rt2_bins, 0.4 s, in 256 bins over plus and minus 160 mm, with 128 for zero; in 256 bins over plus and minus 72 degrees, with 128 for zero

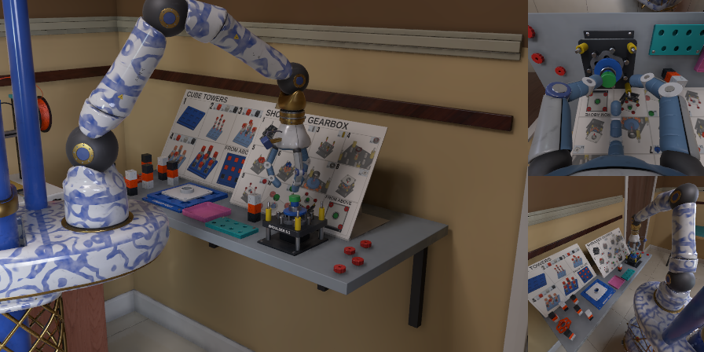R 508 -89 148, 0 0 -100, 12 99 0, 46, tips 0 -31 146, 27 15 147, -27 16 147. Base. Camera -137 -1352 583, 40 87 -28, 91 -41 0

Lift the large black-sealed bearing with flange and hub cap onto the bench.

0 131 116 124 128 128 128 171 128 128 128 128 128 128 128 128 128 128 128 128
